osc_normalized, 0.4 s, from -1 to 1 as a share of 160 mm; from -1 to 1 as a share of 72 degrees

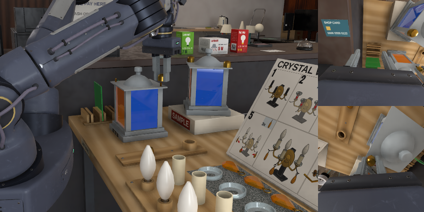R 433 216 191, 3 3 -100, -75 66 -1, 24. L 470 506 282, 0 0 -100, 28 -96 0, 60. Base. Camera 289 -838 382, 13 96 -26, 99 -12 2

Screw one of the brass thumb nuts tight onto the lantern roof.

[0.002, -0.002, -0.040, 0.000, 0.003, 0.000, 0.68, 0.000, 0.000, 0.000, 0.000, 0.000, 0.000, -0.09, 0.000, 0.000, 0.000]
